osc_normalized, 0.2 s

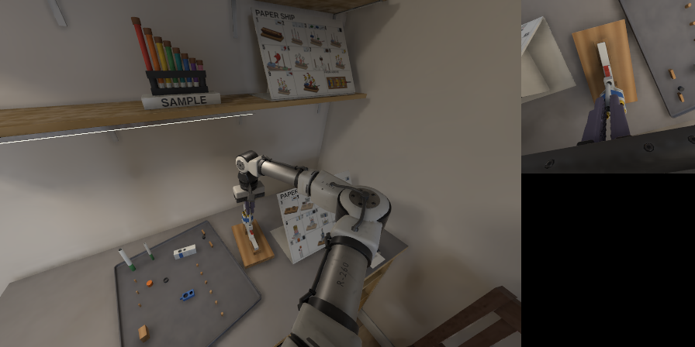R 785 43 200, 0 0 -100, -38 93 0, 7. Base. Head 0 31. Camera 260 0 698, 85 0 -52, 0 -100 0

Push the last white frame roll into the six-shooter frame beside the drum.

[-0.005, 0.007, -0.032, 0.000, 0.000, 0.000, 0.90, 0.000, 0.000, 0.000, 0.000, 0.000]
